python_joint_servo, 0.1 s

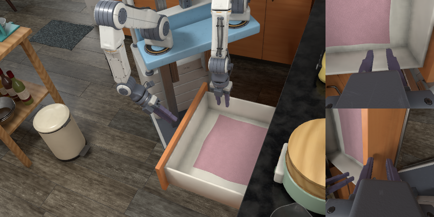R joints 43 42 136 78 41 -78, 578 -250 841, 35 55 -76, -55 -54 -64, 26. L joints -35 40 116 -2 31 -9, 582 -19 832, -8 8 -99, -71 -70 0, 26. Torso joints 696. Camera 1457 -400 1889, -67 9 -74, 31 94 -16
right.servo_j([0.750, 0.734, 2.382, 1.368, 0.713, -1.367])
right.gripper.move(0.026)
left.servo_j([-0.608, 0.702, 2.016, -0.043, 0.537, -0.150])
left.gripper.move(0.026)
torso.move(0.696)

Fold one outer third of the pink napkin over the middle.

right.servo_j([0.505, 0.596, 2.281, 1.122, 0.576, -0.811])
left.servo_j([-0.647, 0.825, 1.980, -0.052, 0.490, -0.105])
